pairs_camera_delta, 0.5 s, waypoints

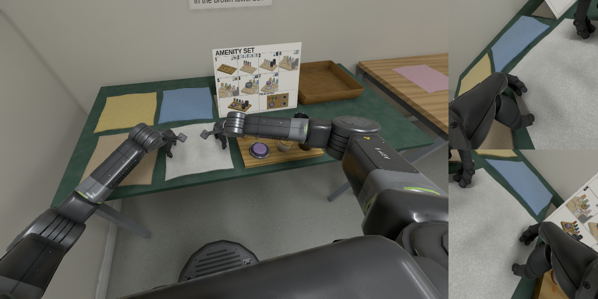R -15 -36 751, 0 60 80, -36 -75 56, 50, tips 15 14 124, 24 79 125, 6 79 125, -10 40 66, -21 39 59. L -224 -2 725, 0 60 80, 5 80 -60, 49, tips 15 -14 124, 24 -79 126, 6 -79 125, -10 -40 66, -21 -39 60. Base. Head -12 52. Camera 595, 0 -60 -80

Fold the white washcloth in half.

R: position x=+0 y=+3 z=+3 rotation rx=-0.2 ry=+0.1 rz=-0.1 grip=-17 thumb thumb_x=+0 thumb_y=+1 thumb_z=+0 index index_x=+0 index_y=-7 index_z=+0 middle middle_x=+0 middle_y=-6 middle_z=+0 ring ring_x=+0 ring_y=+0 ring_z=+0 little little_x=+0 little_y=+0 little_z=+0 | L: position x=+0 y=+3 z=+3 rotation rx=-0.3 ry=+0.0 rz=+0.0 grip=-19 thumb thumb_x=+0 thumb_y=-5 thumb_z=+0 index index_x=+0 index_y=+8 index_z=+0 middle middle_x=+0 middle_y=+6 middle_z=+0 ring ring_x=+0 ring_y=+0 ring_z=+0 little little_x=+0 little_y=+0 little_z=+0 | base forward=+0 left=+0 turn_left=+0.0
